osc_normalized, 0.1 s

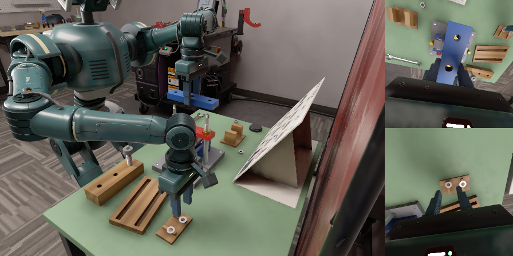R 582 -228 70, 0 0 -100, -1 -100 0, 36. L 456 11 242, 0 0 -100, 1 -100 0, 40. Base. Camera 827 -572 522, -47 74 -49, 84 54 1

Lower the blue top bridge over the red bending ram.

[0.000, 0.000, 0.000, 0.000, 0.000, 0.000, 0.34, 0.000, -0.015, -0.024, 0.000, 0.000, 0.000, 0.46, 0.000, 0.000, 0.000]
